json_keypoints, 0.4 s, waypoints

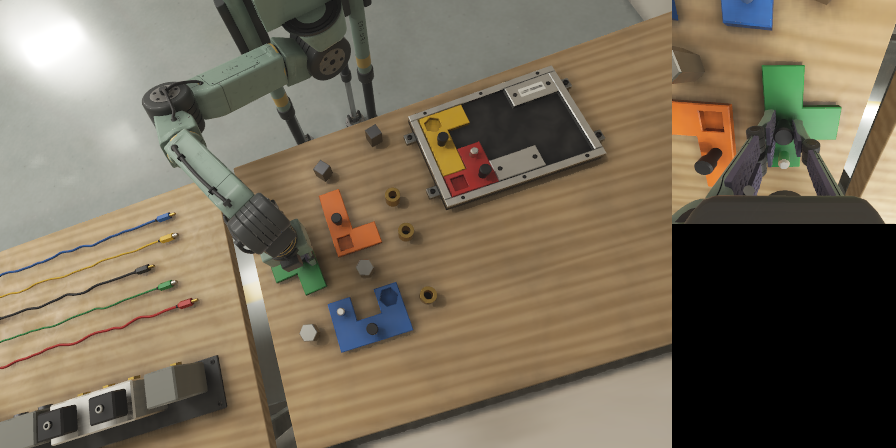R 653 -230 33, 0 0 -100, -2 -100 0, 21. Base. Camera 875 -111 769, -33 -3 -94, 38 91 -16
{"arm": {"points": [653.6, -229.7, 152.7, 653.9, -209.3, 32.7, 653.0, -249.8, 32.7]}, "base": [0.0, 0.0, 0.000]}

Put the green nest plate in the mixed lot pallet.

{"arm": {"points": [652.5, -225.0, 211.1, 652.5, -214.8, 91.1, 652.2, -234.8, 91.1]}}
